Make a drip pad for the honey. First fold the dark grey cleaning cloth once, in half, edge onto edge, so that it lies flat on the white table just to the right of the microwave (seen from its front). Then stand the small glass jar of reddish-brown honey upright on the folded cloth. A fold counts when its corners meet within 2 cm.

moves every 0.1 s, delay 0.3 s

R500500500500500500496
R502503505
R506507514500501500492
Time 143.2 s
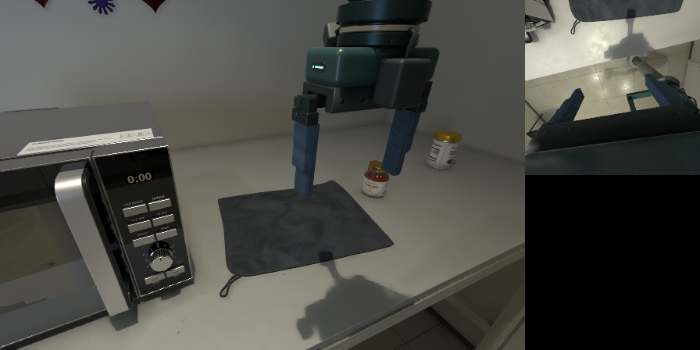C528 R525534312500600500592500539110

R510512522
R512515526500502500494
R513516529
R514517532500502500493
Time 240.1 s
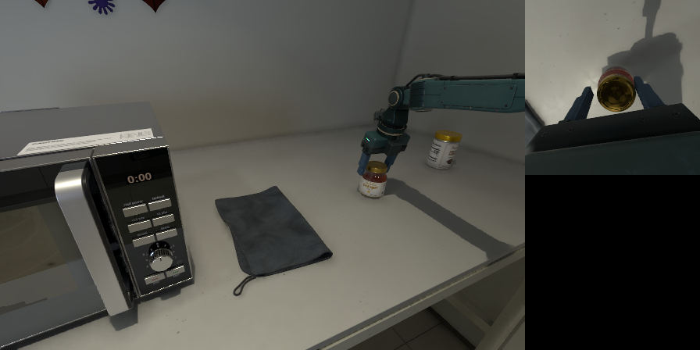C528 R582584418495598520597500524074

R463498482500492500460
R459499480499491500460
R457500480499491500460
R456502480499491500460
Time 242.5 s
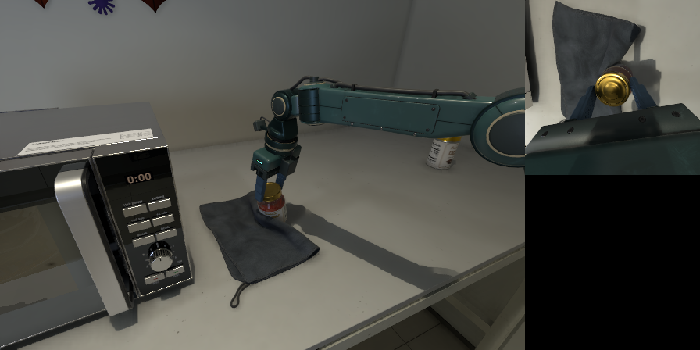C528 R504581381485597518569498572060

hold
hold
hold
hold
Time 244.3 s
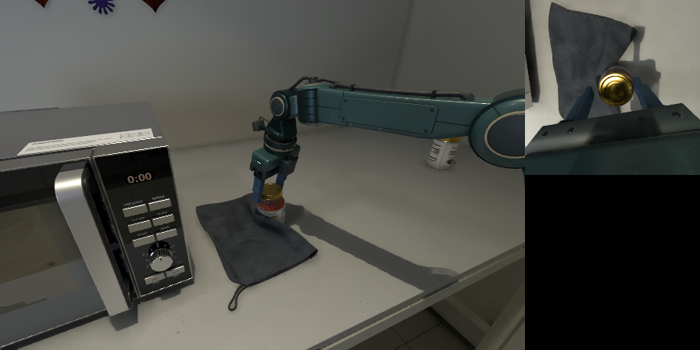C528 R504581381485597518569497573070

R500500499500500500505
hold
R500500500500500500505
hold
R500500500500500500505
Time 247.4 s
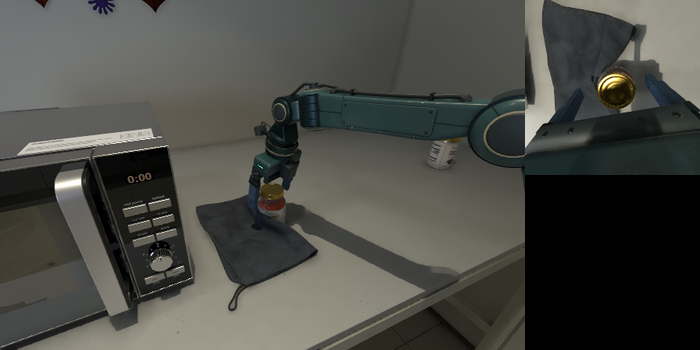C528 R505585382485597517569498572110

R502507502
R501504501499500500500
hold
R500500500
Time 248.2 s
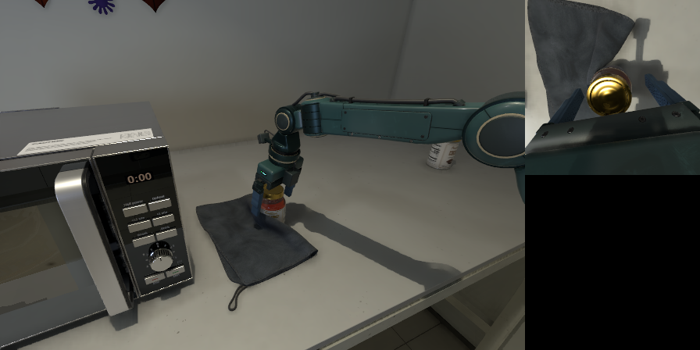C528 R507589383485598515570500571110

R500500500500500500460
R500500500500500500460
R500500500500500500460
R500500500500500500460
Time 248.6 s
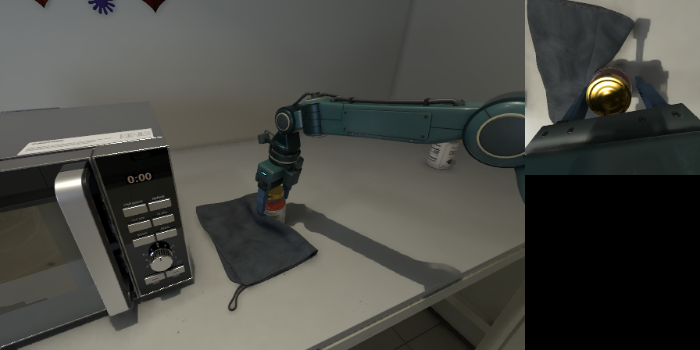C528 R507589383485598514570500572070

R500500500500500500490
R500500500500500500490
R500500500500500500490
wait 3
R500499500
R500498500
R500497500
R500495500
R500494500
hold
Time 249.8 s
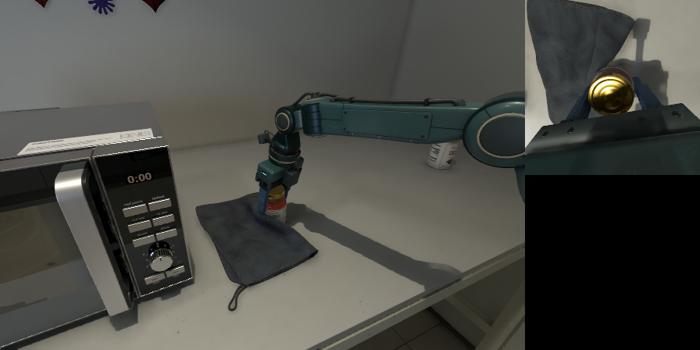C528 R507589383485598515570500572069

R500496500
hold
hold
hold
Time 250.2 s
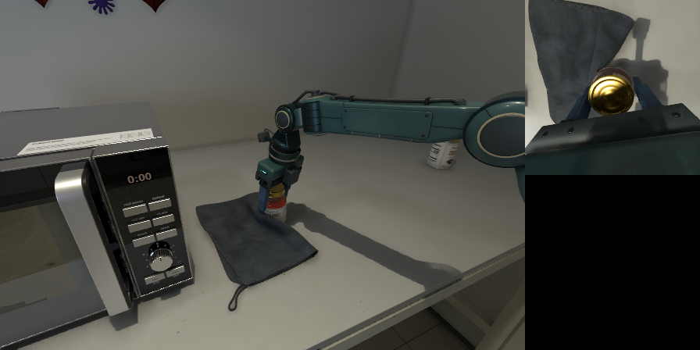C528 R507588383486598514570500572069

R503497502
R506497503500501500500
R510497505500502500500
R511498505500503500500
R513497506500503501500
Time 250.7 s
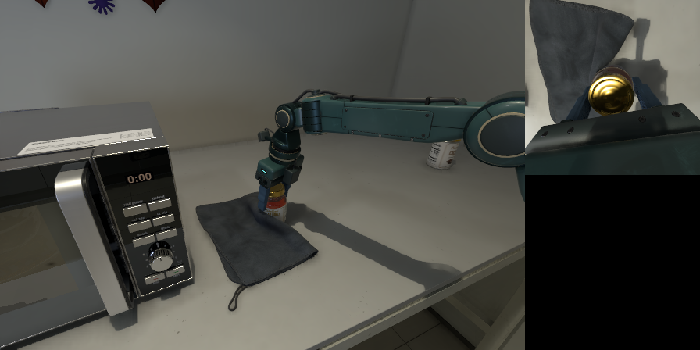C528 R507588383485598515570500572069

R513498506500503500500
R515498507500503500500
R515499507500503500500
R515498507501503500500
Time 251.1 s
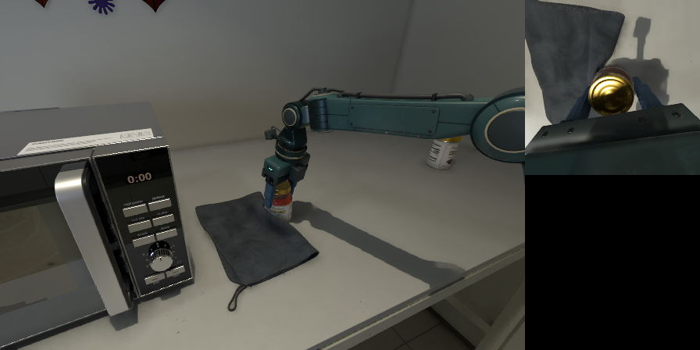C528 R511588385486598515572500569069

R515498507501503500500
R516498507500503500500
R516498507500503500500
R514498507500503500500
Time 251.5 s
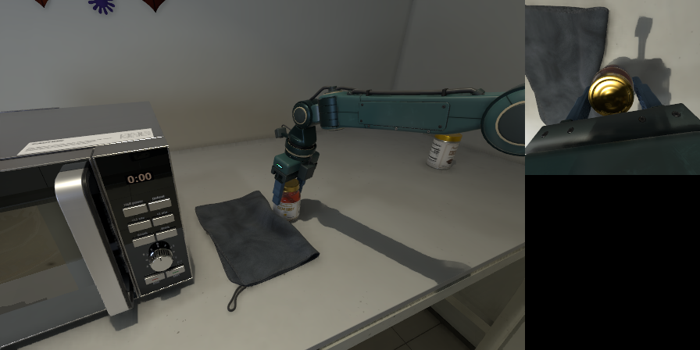C528 R517588388486598516575500566069

R513498507500503500500
R512498507
R512498506500502500500
R511497505500502500500
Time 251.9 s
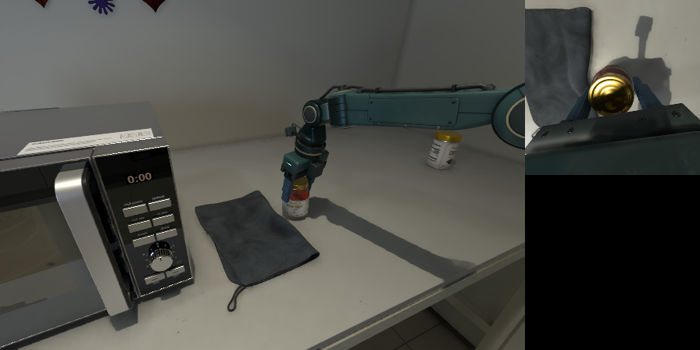C528 R523588391487598517578500563069

R509498504500502500500
R506498502
R503499501
hold
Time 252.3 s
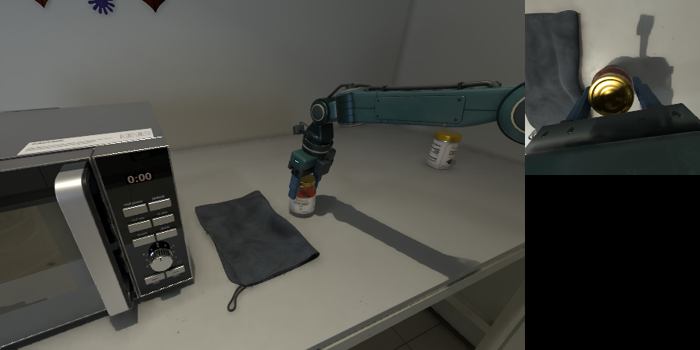C528 R528587394487598517580500561069

hold
R500496500
R500493500
R500491500
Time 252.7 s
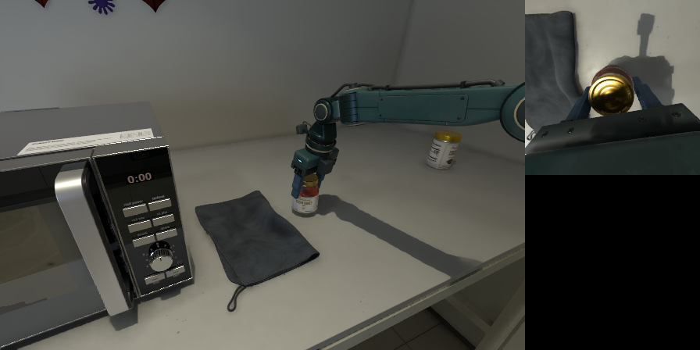C528 R529587394488598517580500560069

R500490500
R499489500500499500500
R499489499
R497490498
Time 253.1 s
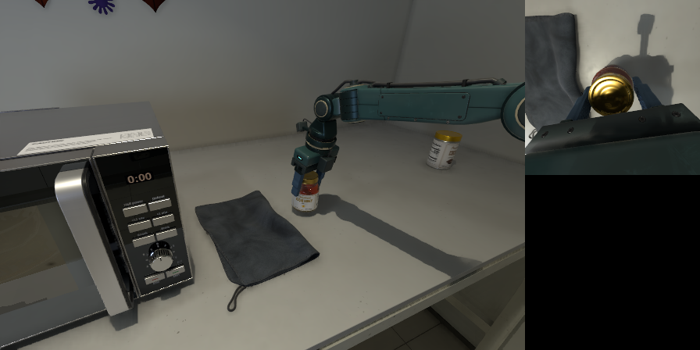C528 R529585394488598517580500560069

R495490496500499500500
R493490496
R493492496
R494494496500499500500
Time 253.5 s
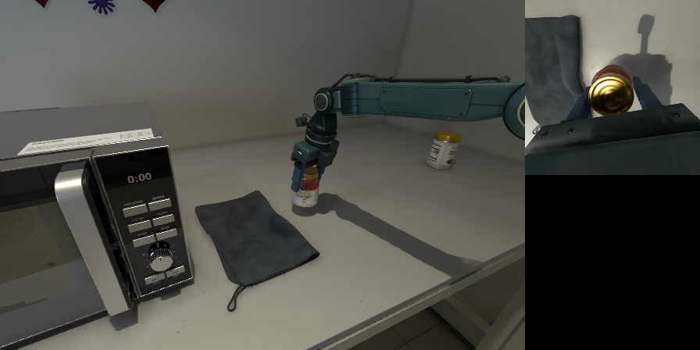C528 R529582394488598516579500561069

R495495496
R497496498
hold
hold
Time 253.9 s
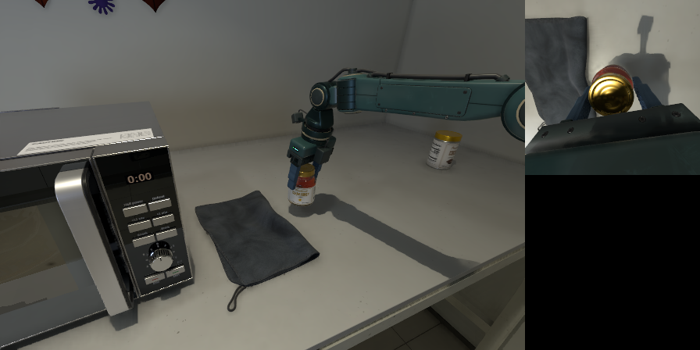C528 R526579392488598516579500562069

hold
R497498498
R494498496501499500500
R490498494501498500500
R488498493500497500500
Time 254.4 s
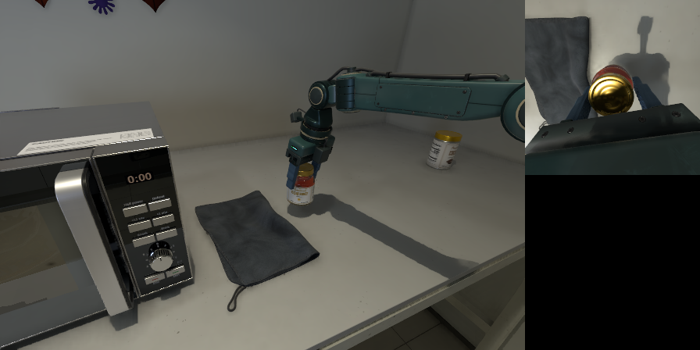C528 R525579392488598516578500562069

R486498491500497501500
R485499491500497501500
R484498490500497500500
R482498490500496500500
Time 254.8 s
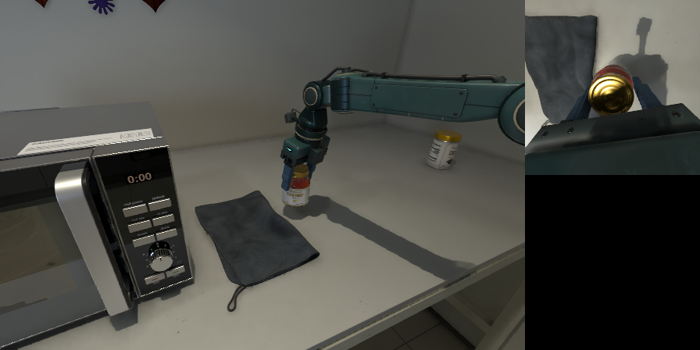C528 R521579389487598516577500564069

R481498489500496500500
R481499489500496500500
R480499488500496500500
R481499488500496500500
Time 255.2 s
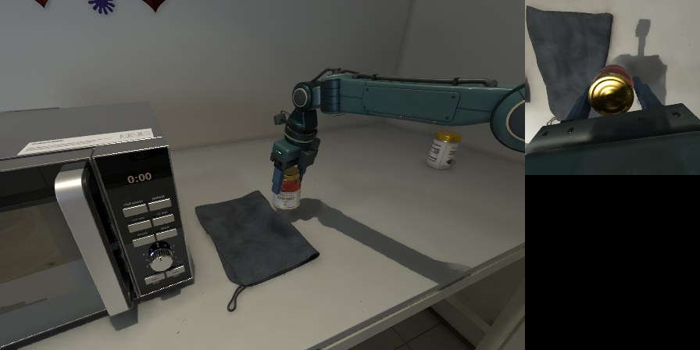C528 R515579386486598516574500568069

R480499488500496500500
R481499489500496500500
R481500489500496501500
R482501489500496501500
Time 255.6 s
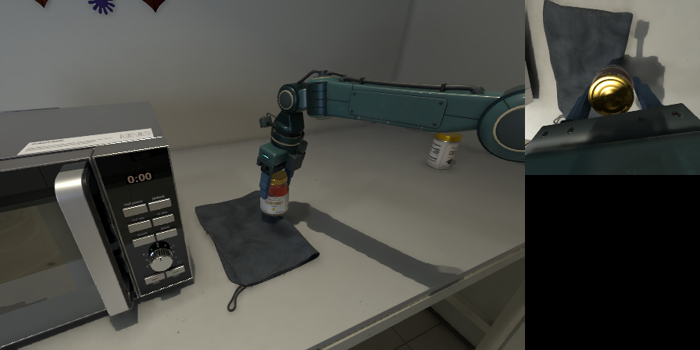C528 R507579381486598515570500572069

R483502490500497500500
R484502491500497500500
R487503492500497500500
R489503493501497500500
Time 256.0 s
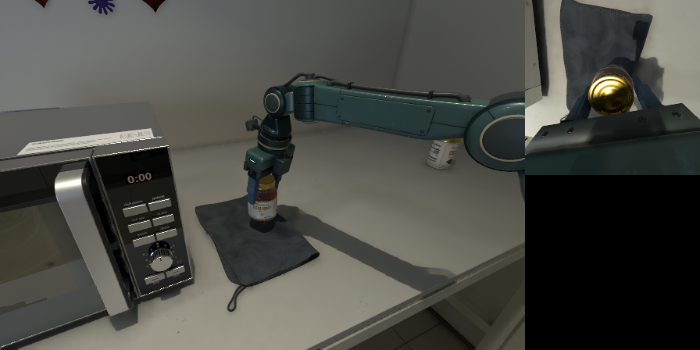C528 R500580376484598514566500575069

R492504495501498500500
R495505497500498500500
R498504498
R499501499
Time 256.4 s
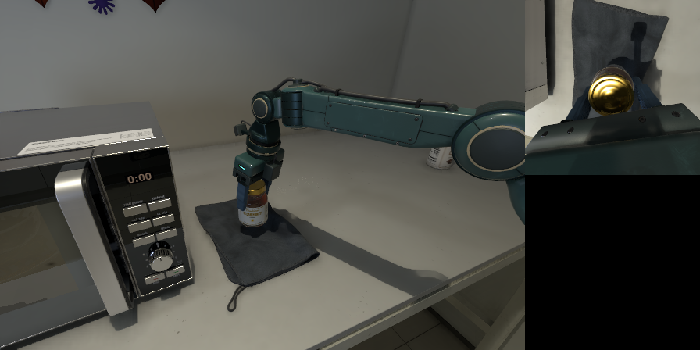C528 R495581373484598514563499578069

hold
hold
R501499499
R502500498
R502501497
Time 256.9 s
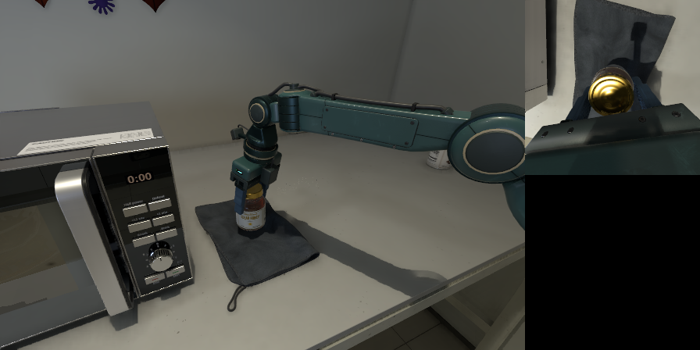C528 R494583373484598513562500579069

R503502497500501500500
R504503496
R505502496
R505502496
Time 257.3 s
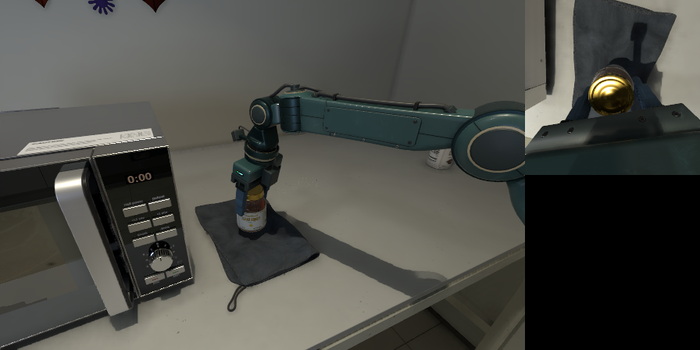C528 R494584372484598513562500579069

R506502497500501500500
R507501498
R508500498
R509500499500501500500
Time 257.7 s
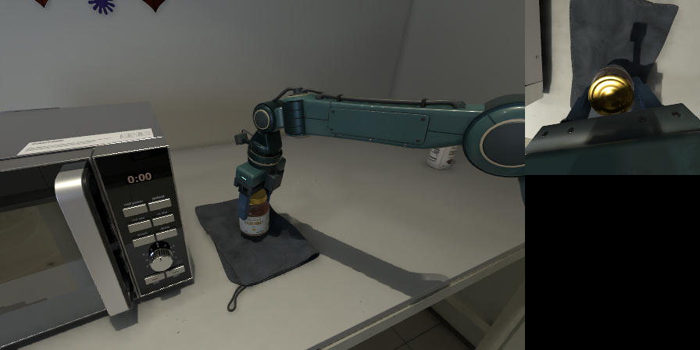C528 R496586371484598513563500578069

R509501500
R509500502
R509499502
R508499502500501500500
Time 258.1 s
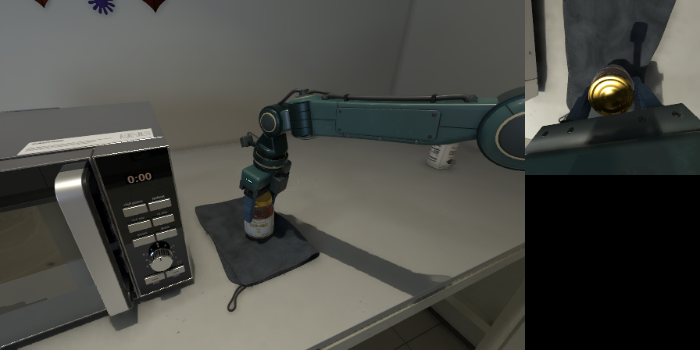C528 R499587370484598513564500577069

R507499502
R506499502
R506499502
R505498502
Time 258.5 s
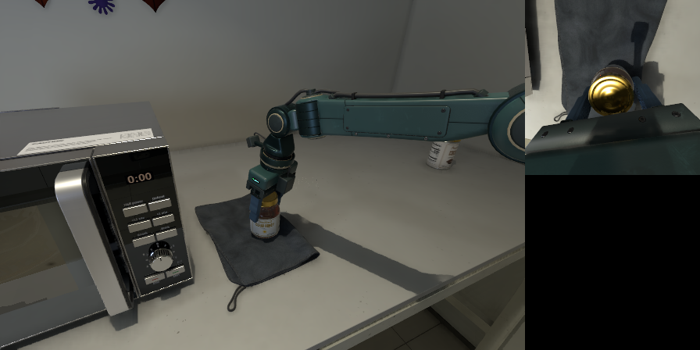C528 R502587371484598513565500576069

R504498502500501500500
hold
R501499500
hold
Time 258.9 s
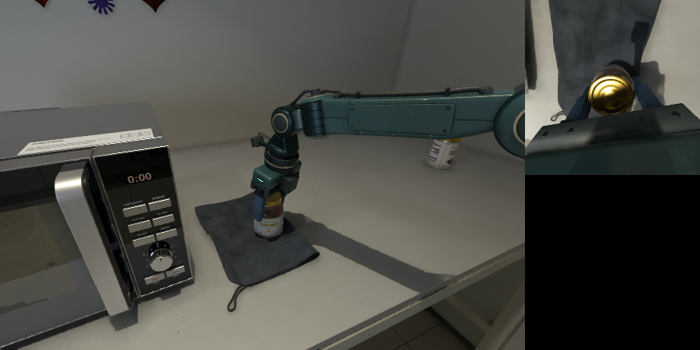C528 R504587372485598513565500576069

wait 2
R501498501
R502498502
R503498503500501501500
R504499503
R504499503500501500500
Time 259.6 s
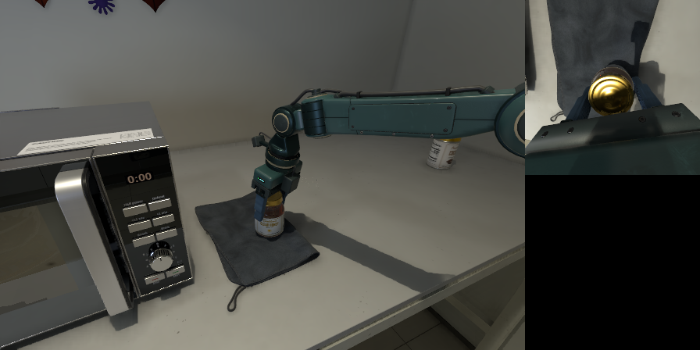C528 R505587372485598514565500576069

R504499503
R503498503501501500500
hold
R501498501
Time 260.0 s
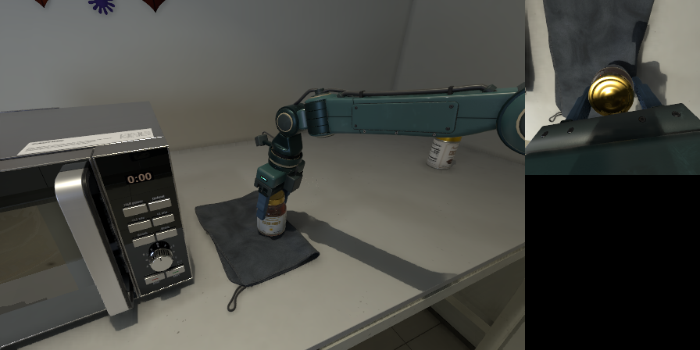C528 R506587373484598514566500575069

hold
hold
R500496500
R499493500
R498490500500499500500
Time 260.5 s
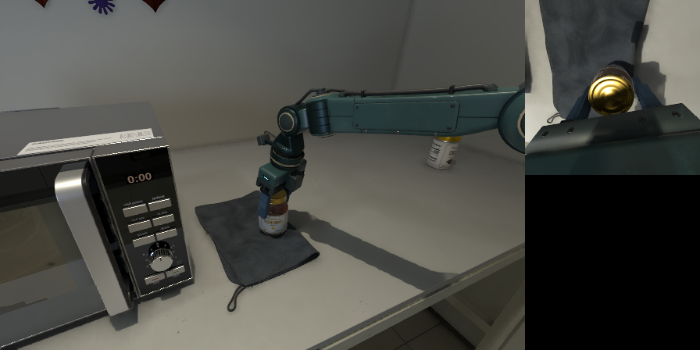C528 R507587374485598514567500574069

R497490499
R495492499500499500500
R492493499500499500500
R489495499500498500500
